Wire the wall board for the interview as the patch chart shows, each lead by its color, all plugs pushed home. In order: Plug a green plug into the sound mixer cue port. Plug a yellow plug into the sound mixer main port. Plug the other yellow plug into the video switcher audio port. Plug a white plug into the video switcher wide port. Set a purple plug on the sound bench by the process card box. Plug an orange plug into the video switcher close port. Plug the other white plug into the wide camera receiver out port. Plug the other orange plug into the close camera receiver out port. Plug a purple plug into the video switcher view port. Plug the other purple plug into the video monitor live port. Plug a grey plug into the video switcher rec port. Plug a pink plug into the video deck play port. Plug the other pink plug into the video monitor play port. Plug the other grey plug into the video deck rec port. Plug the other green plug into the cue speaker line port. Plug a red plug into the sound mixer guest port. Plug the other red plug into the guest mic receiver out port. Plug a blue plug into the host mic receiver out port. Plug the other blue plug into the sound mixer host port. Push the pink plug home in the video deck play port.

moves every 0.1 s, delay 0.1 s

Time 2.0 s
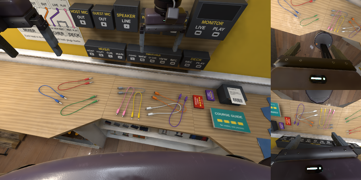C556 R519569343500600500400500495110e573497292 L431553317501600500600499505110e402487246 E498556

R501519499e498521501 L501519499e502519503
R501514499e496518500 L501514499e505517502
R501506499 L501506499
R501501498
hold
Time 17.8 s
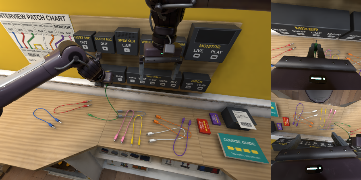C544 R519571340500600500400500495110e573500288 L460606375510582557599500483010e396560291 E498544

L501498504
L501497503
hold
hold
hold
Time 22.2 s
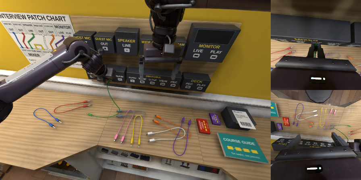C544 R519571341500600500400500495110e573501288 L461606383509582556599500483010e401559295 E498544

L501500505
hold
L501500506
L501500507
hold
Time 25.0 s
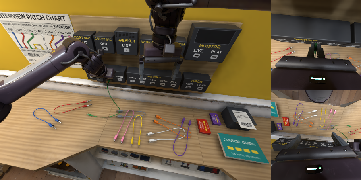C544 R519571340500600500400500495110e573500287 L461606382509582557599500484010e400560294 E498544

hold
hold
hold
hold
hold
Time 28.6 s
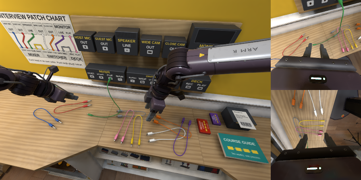C544 R512616330474596496503496400056e590519295 L421611353530582548585500447028e370556251 E498544

R496510493499485503497
R496510493499484503500
R496510492499484503497
R497510492499485503500
R497509493499485503497e494509508
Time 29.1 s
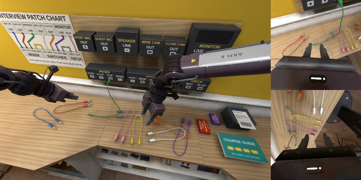C544 R509622327472595485533495406050e587521298 L421610353530582548585500447028e370556251 E498544

R496509492499485503500
R496510493499485503497e494513509
R497510492498485503500
R497510492498485503496
R497509493499485503500
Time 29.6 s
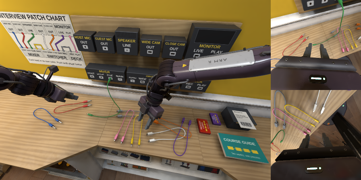C544 R507628323473593474559494420040e583527302 L421610353530582548585500447028e370556251 E498544

R497510492499485503497
R497510493499485503500e487508508
R498511493499485503497e488512508
R498511493499485503500
R497510493499485503497
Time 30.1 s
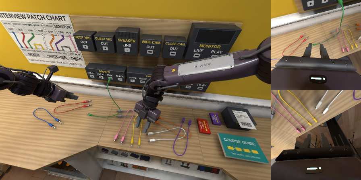C544 R505633320477590464580497441034e577530306 L421610353530582548585500447028e370556251 E498544

R498511493499485503500
R499513494498485503500e482510508
R500517495498485502500e481517509
R501522496497485502496
R502527497497485502500e474523508
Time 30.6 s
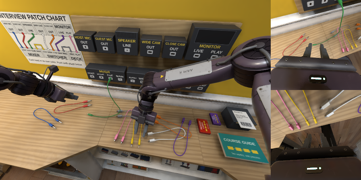C544 R504642317484588455594499466027e568535310 L421610353530582548585500447028e370556251 E498544

R502529498497485501500e474527508
R502524497497488501500
R502515498498492501500e485519503
R502507498
R502502498500499500503
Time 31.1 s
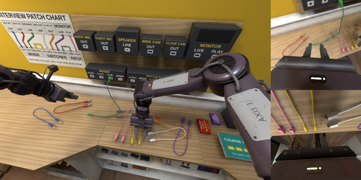C544 R504654316493585447599500488027e558546312 L421610353530582548585500447028e370556251 E498544

hold
hold
R500499499
R500499499500500500503
R501499499500500500496
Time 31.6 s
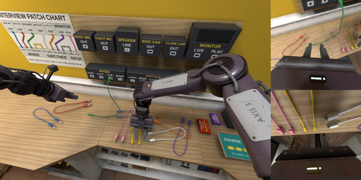C544 R504654316494585447599500488030e557547313 L421610353530582548585500447028e370556251 E498544

hold
hold
R501500499501500500506
hold
hold
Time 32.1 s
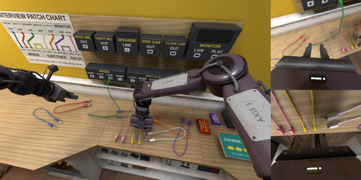C544 R504654316494585448599500488026e557547313 L421610353530582548585500447028e370556251 E498544

hold
hold
R501499498
R502499498
R502499498
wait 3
R501501499
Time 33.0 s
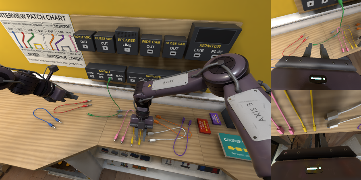C544 R505654316494585448599500488026e558547313 L421610353530582548585500447028e370556251 E498544

R500504499500501500500
R500505499500501500503
R500505498
R501505498
R501505498
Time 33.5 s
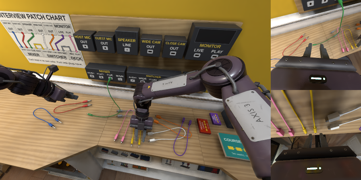C544 R504656316493585448599500487029e557548313 L421610353530582548585500447028e370556251 E498544

R500505499500500500496
R500505499
R500505499500500501495
R501505499
R501505499500501500500
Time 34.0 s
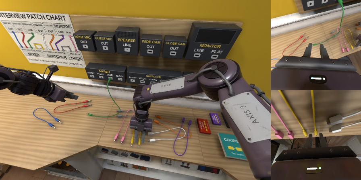C544 R504659316493585448599501487024e556550313 L421610353530582548585500447028e370556251 E498544

R501505499
R501504499e498510500
R500502499
R501502499
R501502499
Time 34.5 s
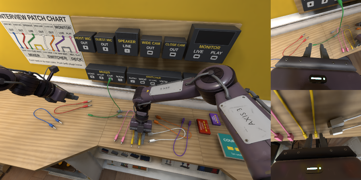C544 R504663316493585448599500486024e556555313 L421611353530582548585500447028e370556251 E498544

hold
R501500499
hold
hold
R501499499500500500476
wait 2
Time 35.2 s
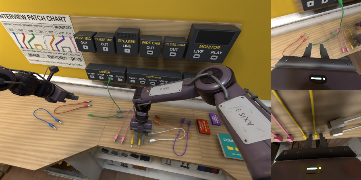C544 R504663316493585448599500486024e556555313 L421611353530582548585500447028e370556251 E498544

hold
hold
hold
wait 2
R500494500500503500500
R500487503501506500500
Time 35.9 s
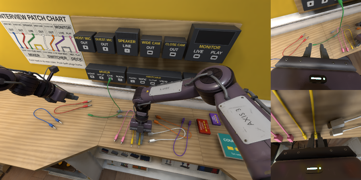C544 R504663316493585448599500486011e556555313 L421611353530582548585500447028e370556251 E498544

R500480506501510500500
R500475507501514500500
R499473508501516500500
R498474508501516500500
R498478507501515500500
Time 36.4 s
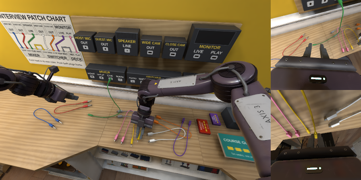C544 R503653320482586452594500466011e566551312 L421611353530582548585500447028e370556251 E498544

R497482508501515500500
R497486508500515500500
R497490507500515501500
R496491507499516502500
R496491507499516502500
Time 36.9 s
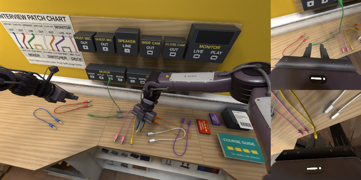C544 R501644325469586460580501440011e577550310 L421611353530582548585500447028e370556251 E498544

R496492508500515501500
R496492508500515501500
R496491508500516501500
R497491508500516501500
R497491508499515501500
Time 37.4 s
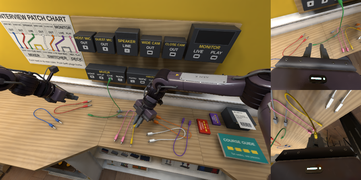C544 R498639330457585471558502419011e586553306 L421611353530582548585500447028e370556251 E498544

R496491508499515502500
R496492508500515502500
R497492508500516501500
R498491508500516501500
R498491508500515501500
